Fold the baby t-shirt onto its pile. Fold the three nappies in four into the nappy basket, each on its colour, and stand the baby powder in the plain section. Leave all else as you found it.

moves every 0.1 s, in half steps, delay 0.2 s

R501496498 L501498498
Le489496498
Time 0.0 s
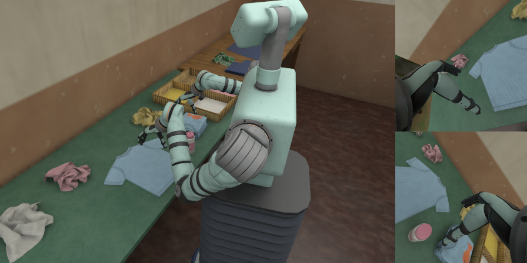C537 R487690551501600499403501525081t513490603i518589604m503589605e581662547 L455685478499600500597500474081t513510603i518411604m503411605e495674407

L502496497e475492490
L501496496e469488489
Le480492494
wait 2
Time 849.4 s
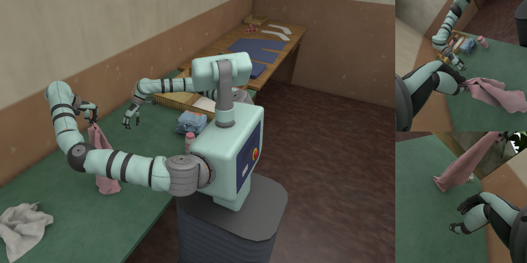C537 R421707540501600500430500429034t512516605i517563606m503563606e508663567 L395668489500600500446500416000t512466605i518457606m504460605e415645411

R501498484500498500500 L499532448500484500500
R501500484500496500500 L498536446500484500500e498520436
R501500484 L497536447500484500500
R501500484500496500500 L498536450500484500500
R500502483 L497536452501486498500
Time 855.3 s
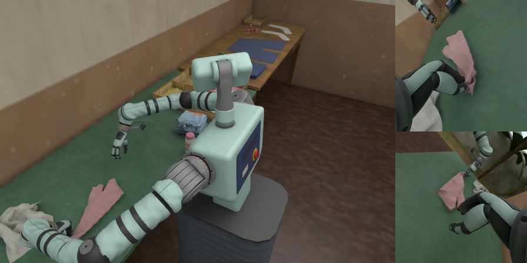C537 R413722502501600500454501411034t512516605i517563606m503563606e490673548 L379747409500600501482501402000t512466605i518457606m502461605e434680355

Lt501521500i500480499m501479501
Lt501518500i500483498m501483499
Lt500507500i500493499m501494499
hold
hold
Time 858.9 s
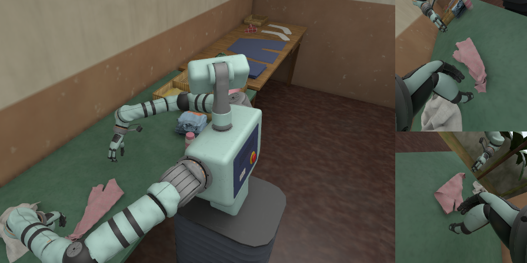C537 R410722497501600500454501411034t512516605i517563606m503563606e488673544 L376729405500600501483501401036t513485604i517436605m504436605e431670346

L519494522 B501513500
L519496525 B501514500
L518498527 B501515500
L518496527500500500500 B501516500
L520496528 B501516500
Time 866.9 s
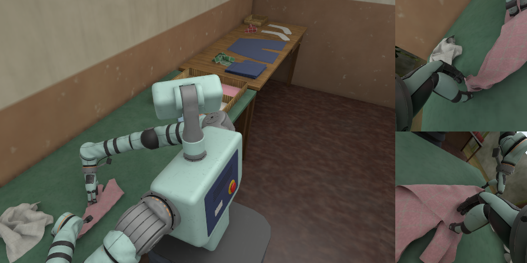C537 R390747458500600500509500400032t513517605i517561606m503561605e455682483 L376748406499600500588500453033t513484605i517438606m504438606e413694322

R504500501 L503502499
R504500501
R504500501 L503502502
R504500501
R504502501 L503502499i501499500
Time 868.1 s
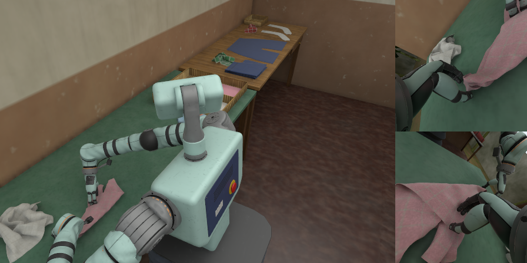C537 R390749458500600501509501400032t512517605i517561606m503561605e454681480 L376749406499600500588501453033t513483605i518437605m503438605e413695322

Ri500495500 Li499504501
R506500499t500504500m500494500
Rt500505500i500494500m500494500 Lt500494500i499505500m500505500
R504502501t500506500i500494500m500494500 Lt500494500i500506500m500505500
Rm500494500 Lt500494500i500507500m500505500
Rt500506500i500494500m500494500 Lt500494500i500506500m500505500
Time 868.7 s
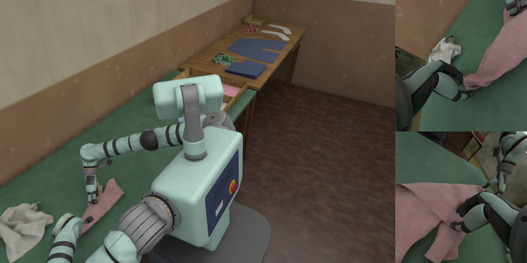C537 R390749458500600501509501400021t512521605i518555606m503554606e454682480 L376749406499600500588501453025t512480605i518442606m503444605e413695322

Rt501507500i500494500m500494500 L500502500t500493500i500507500m500505500
R503500499t501508500i500494500m500494500 Lt500492499i500507500m500505500
Rt501509499i500493499m500494499 L500502500t500490499i500507500m500506500
R506502499t500509499i500493499m500494499 Lt500489499i500507500m500506500
R506502499t500504499i500493499m500494500 L500500500i500508499m500506500
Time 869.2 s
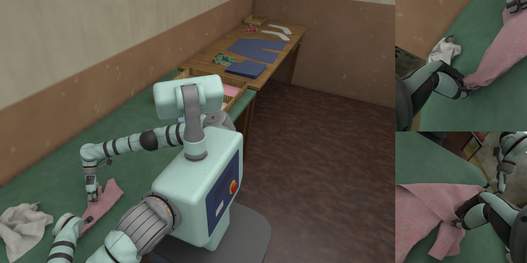C537 R390748458500600501509501400008t512526606i518547606m503546606e454681480 L376749406500600500588500453013t512477606i518452606m503451605e413695322

Ri500495499m500495500 Lt500492499i500508498m500506500
Rt501505499i500499500m500499500 Lt501492499m500506500
Rt501511497i499497498m500499498 L500502500t501491499m500505499
Rt502515496i499494498m500498498 Lt501492499i499503499m500502499
R504500501 Lt501490497i499506498m501503499
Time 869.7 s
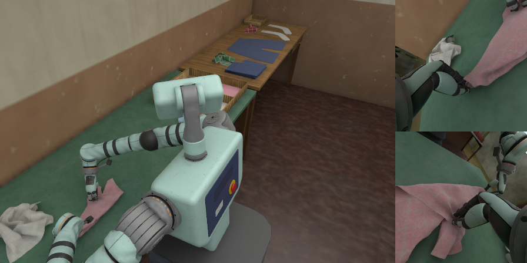C537 R390749458500600501509501400000t512529605i518541605m503540606e454682480 L376749406500600500588500453000t512470606i519458606m503459606e413695322

Lt502485495i498509496m501504498
Rt501513496 Lt502484495i498510496
L501502498t502484495
Rm501497499
hold
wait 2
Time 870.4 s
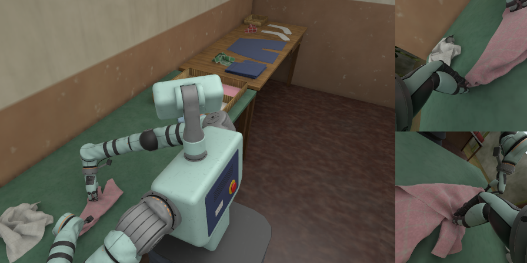C537 R390749458500600500509500400000t512531605i518542605m503540605e454681480 L376749406500600500588500453000t511469606i516458606m504463604e413695322

R504490501 L501492498
R504478501500502500500t502520492i498488495m500495497 L501480498t504477491i500515493m500504497
R506466502500504500500t504529486i497482491m501491495 L502466501t506468485i499521489m501508496
R507458505498506499500t504532483i497480489m501491494 L504458501t506466483i498523488m501508495
R508454506498508499500 L504454501502502501500
R509454504500512500500i497480489 L503454499500506500500
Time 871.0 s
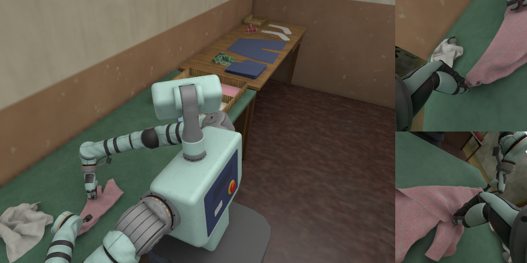C537 R390745458500600501508501400000t512532605i518541605m503539605e456682486 L375745406499600500588500453000t511468606i517457606m503464604e412693322

R511456505500514500500t504531484 L503458502500506500500t505466482
R513458509498514499500 L502458504500506500500m501507496
R515460513498512499500 L501456506500508500500
R516460516498512499500 L501456506499508502500
R516460516498514499500 L502456508500508500500
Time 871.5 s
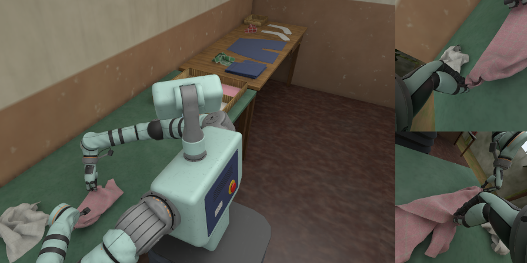C537 R392733460501600501496501400000t512534605i518542606m503539604e461680498 L376734406499600500586501449000t511468606i519458605m504465604e410687320

R518462517500514500500m502491495 L503460507500506500500
R516470516500510500500 L501466506500504500500
R512478511498506499500 L501476506500504500500
R507486507 L502486504
hold
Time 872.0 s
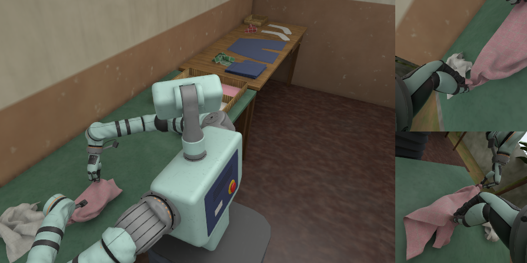C537 R396724464501600501485501401000t512534604i518542606m503539604e466677508 L376724408499600500583501444000t511468606i519458605m504465604e407682320

hold
hold
hold
hold
R501498498
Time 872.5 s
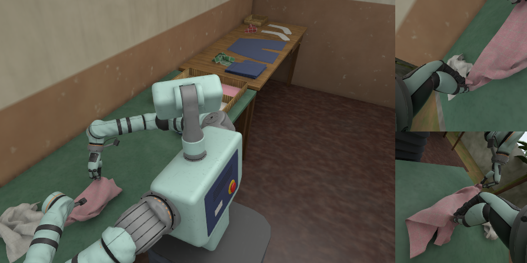C537 R396722465502600500484500401000t512534604i518542606m503539604e467676509 L376722409499600500582501443000t511467605i519458605m504465604e406681320

hold
hold
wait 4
R502498501
hold
hold
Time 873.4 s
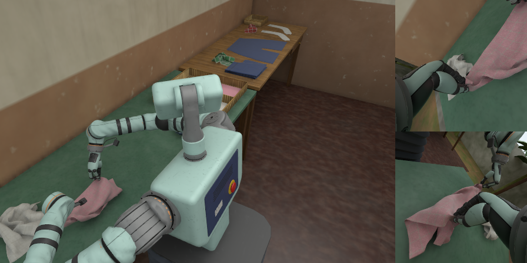C537 R396722465502600500484500401000t512534604i518542606m503539604e467676509 L376722409499600500582501443000t511467605i519458606m504465604e406681320

hold
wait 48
R505482503501502503500e502486508 L502482504500502500500
R509466508501504503500 L501466506500504500500
R511452515500506500500 L500454510500506500500
R512442518500508500500 L501444516500506500500
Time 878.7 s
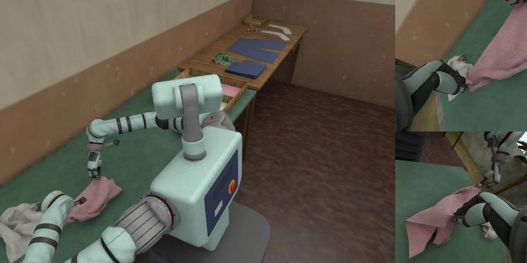C537 R396720465500600501483501402000t512534604i518542606m503539604e467675509 L375720409499600500582501442000t511467605i519458606m504465604e406680321

R511438520500508500500 L501438516500506500500
R511440520500508500500 L499438516500508500500
R511440520500508500500 L499440516498508499500
R513440521500508500500 L498438518498508499500
R510440524500508500500 L499438519500508500500
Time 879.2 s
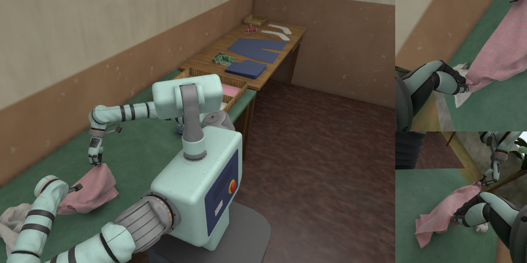C537 R398705470500600501476501403000t512534604i518542606m503539604e470667516 L375705413499600500578501437000t511467605i519458606m504465604e401673323

R507440524500508500500 L499440519500506500500
R509442523500506500500 L499440519500506500500
R510442521500506500500 L496440519500508500500
R509442523500506500500 L497442522
R506442526500506500500 L496442524502506501500
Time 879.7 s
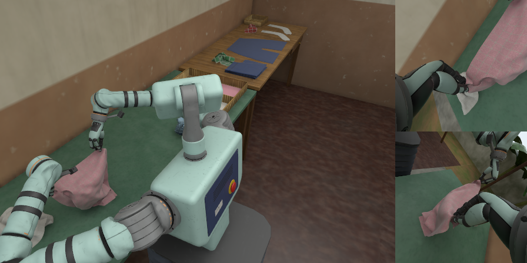C537 R400690477500600501469501405000t513534604i518543606m503539604e473658521 L374689418500600500573500432000t511467605i519458606m504465604e397664329

R504444529498504499500 L496442527502506501500
R504444529500504500500 L496442527500506500500
R502442528500504500500 L497442529500506500500
R504442527500506500500 L497444529502506501500
R502444528500506500500 L497444529502504501500
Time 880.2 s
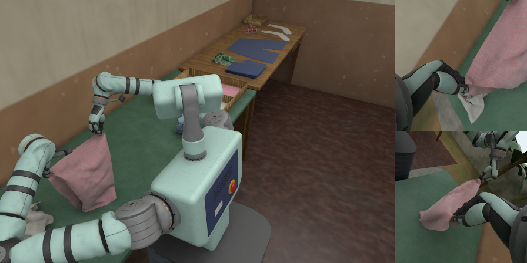C537 R401674484500600501464501407000t512535604i518543606m503539604e476649523 L372674425500600500569500428000t511467605i519458606m504465604e393656337

R503446531500504500500 L497444529500504500500
R502446533500504500500 L496446531500506500500
R502448533500504500500 L496448531502506501500e494482544
R502458526502504501500 L496458524502504501500e496488538
R502470518 L497472515
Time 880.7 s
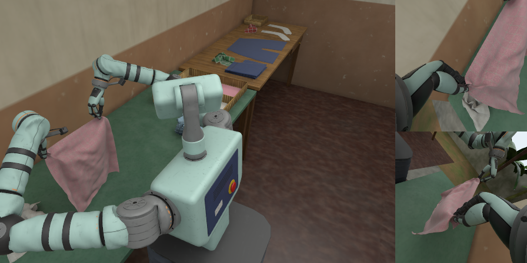C537 R401660493500600500460500408000t512536604i518543606m503539605e476641523 L370660434500600500565500424000t511467605i519458606m504465604e390648347

R502484508500502500500 L498484506
R503492499
hold
hold
L504496498500502500500
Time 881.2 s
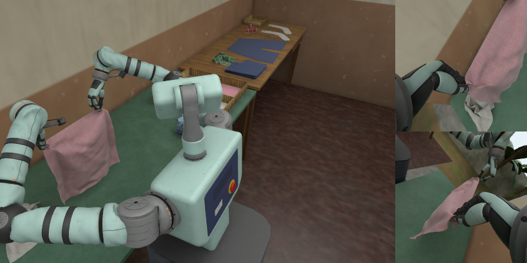C537 R401655497500600500458500409000t512536604i518543606m503539605e476637522 L369655437500600500564501424000t511467605i519458606m504465604e390645353

hold
hold
R502498497
hold
hold
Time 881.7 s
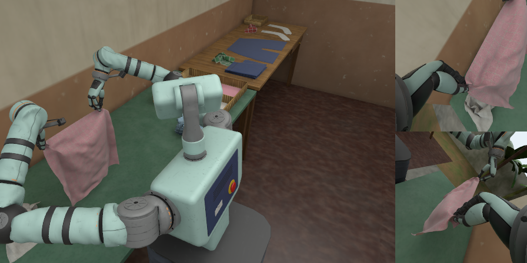C537 R401655496500600500458500409000t512536604i518543606m503539605e476637522 L369655437500600500564501423000t511466605i519457606m504465604e390645353

hold
hold
hold
B500493500
B500479501
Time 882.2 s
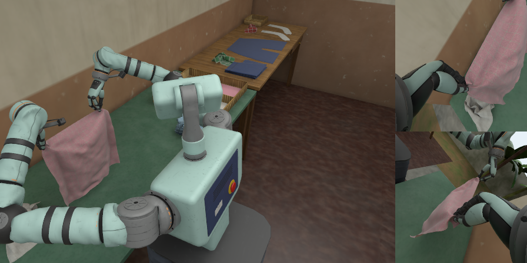C537 R401655496500600500458500409000t512536604i518543606m503539605e476637522 L369655437500600500564500423000t511466605i519458606m504465604e390645353

B500464502
L512494518 B499454502
B499449501
B499451501
B500460501
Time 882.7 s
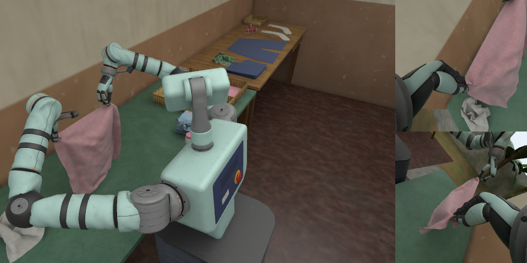C537 R408655511500600500459500409000t512536604i518543606m503539605e483637535 L377655451500600500564500423000t511466605i519458606m504465604e397645365

B500475501
hold
hold
R498496489 L499498487500500500500
hold
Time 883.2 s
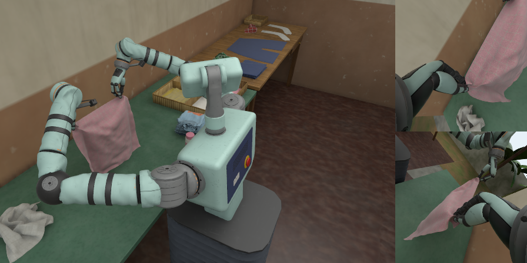C537 R415655523500600500459500409000t512536604i518543606m503539605e490637549 L384655464500600500564500424000t511466605i519457606m504465604e405645378

L509494511
hold
hold
L501498496
hold
